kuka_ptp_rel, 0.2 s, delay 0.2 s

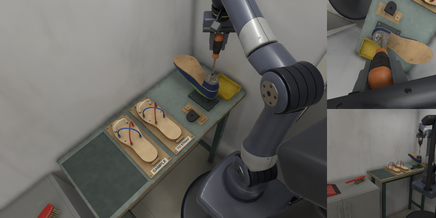R joints 29 12 61 0 107 -159, 390 -180 341, 0 0 -100, 77 64 0, 29. Torso joints 427. Base. Camera 56 363 884, 43 -35 -83, -70 -71 -7

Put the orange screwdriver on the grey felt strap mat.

PTP_REL {A1 0.05, A2 0.16, A3 -1.14, A4 0.00, A5 0.99, A6 -0.05}
GRIP(0.0)
